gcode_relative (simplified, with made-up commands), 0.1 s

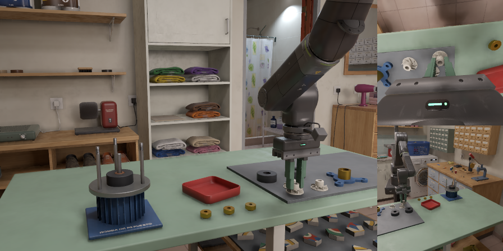R 620 88 40, 0 0 -100, -35 94 0, 20. Camera -165 350 318, 99 1 -16, 1 -100 -1

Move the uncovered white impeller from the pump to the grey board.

G91 G1 X0.0 Y-0.8 Z-2.1 A0.0 B0.0 C0.0 S16.4
